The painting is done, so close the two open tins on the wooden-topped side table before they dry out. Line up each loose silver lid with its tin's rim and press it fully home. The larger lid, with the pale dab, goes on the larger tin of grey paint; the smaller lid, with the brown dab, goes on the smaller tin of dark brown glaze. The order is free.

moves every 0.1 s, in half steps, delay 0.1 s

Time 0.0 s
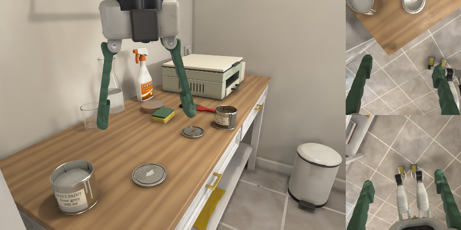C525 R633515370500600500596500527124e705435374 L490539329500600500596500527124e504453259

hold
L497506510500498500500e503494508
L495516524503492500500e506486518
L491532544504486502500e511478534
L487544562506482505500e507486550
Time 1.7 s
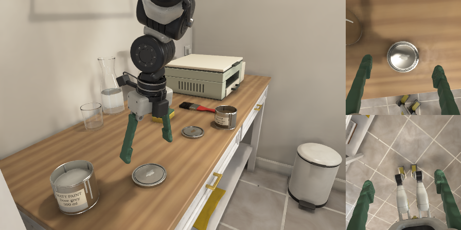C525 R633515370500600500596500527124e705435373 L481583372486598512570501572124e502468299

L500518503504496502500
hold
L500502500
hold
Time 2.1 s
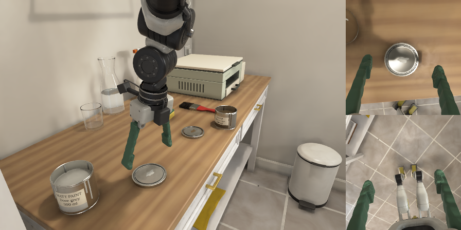C525 R633515370500600500596500527124e705435373 L481586372485598514568500573124e501469299

L500500500500500500491
L500508500
L500524500
L498540501
L498548501
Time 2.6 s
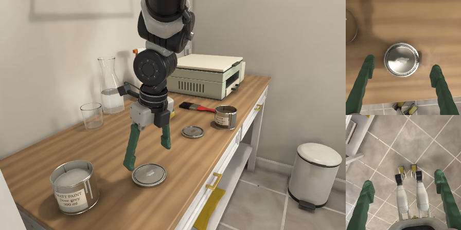C525 R633515370500600500596500527124e705435373 L481589372485598513568500573115e501472301

L498548501
L498542501
L500534500
L502526499
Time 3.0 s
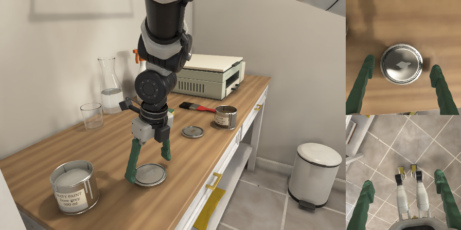C525 R633515370500600500596500527124e705435373 L481599372485598513568500573115e501477304

L500514500
L500506500
hold
L500500500500500500467
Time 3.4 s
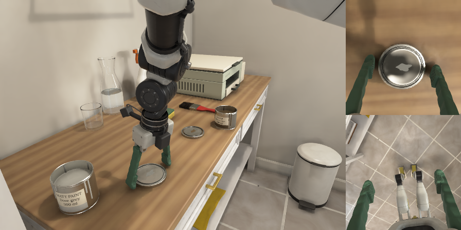C525 R633515370500600500596500527124e705435373 L481602372485598514568500573115e500478305

hold
hold
hold
hold
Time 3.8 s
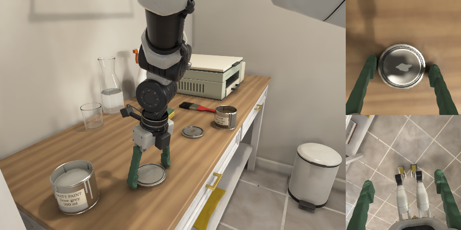C525 R633515370500600500596500527124e705435373 L481602372485598513568500573097e500478305

hold
hold
hold
L500480500500496500500
